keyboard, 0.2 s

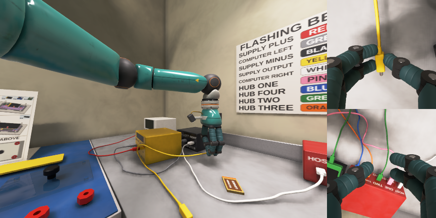R 361 -24 78, 0 100 0, -92 0 40, 21, tips 0 -19 146, 12 19 147, -12 19 147. L 166 147 389, 0 100 0, -13 0 99, 5, tips 0 10 143, 12 -12 146, -12 -12 146. Base. Head 36 0. Camera 189, 0 0 100, 100 0 0

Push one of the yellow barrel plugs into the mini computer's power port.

L> a9 r13 w12 q6 x5
